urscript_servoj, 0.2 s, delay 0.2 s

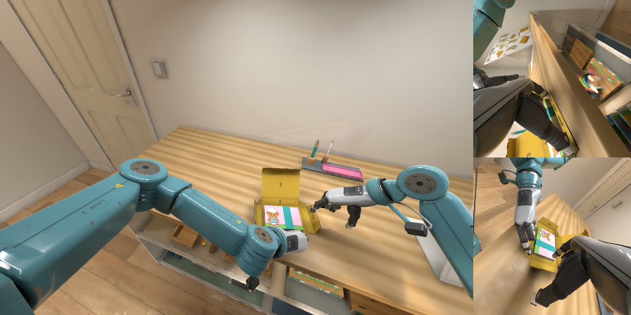R joints 42 36 -21 105 73 -91 -36, 476 -198 73, 0 0 -100, 30 95 0, 57, tips 15 -2 124, 15 96 126, 6 43 74. L joints 81 12 -108 113 11 -63 30, 430 -78 11, 64 9 -76, -14 99 0, 72, tips 14 12 123, 15 -107 123, 6 -44 75. Torso joints 288. Base. Head 12 38. Camera 160 18 506, 77 16 -62, 21 -98 0
servoj([0.7274, 0.6244, -0.3648, 1.8349, 1.2760, -1.5881, -0.6203]) # right
rq_move(104) # right
set_thumb([0.015, -0.002, 0.124]) # right
set_index([0.015, 0.096, 0.126]) # right
set_middle([0.006, 0.043, 0.074]) # right
servoj([1.4116, 0.2062, -1.8853, 1.9787, 0.2002, -1.1048, 0.5281]) # left
rq_move(65) # left
set_thumb([0.014, 0.012, 0.123]) # left
set_index([0.015, -0.107, 0.123]) # left
set_middle([0.006, -0.044, 0.075]) # left
set_torso([0.288])
set_base([0.000, 0.000, 0.0000])
set_head([0.2105, 0.6645])

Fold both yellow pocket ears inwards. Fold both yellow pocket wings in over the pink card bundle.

servoj([0.7258, 0.6222, -0.3663, 1.8311, 1.2752, -1.5863, -0.6232]) # right
rq_move(103) # right
set_index([0.015, 0.095, 0.125]) # right
set_middle([0.006, 0.043, 0.075]) # right
servoj([1.4588, 0.2802, -1.9340, 2.0189, 0.2056, -0.9520, 0.4736]) # left
rq_move(69) # left
set_thumb([0.018, 0.013, 0.123]) # left
set_index([0.016, -0.100, 0.125]) # left
set_middle([0.006, -0.044, 0.074]) # left
set_base([0.000, 0.000, -0.0003])
set_head([0.2083, 0.6649])
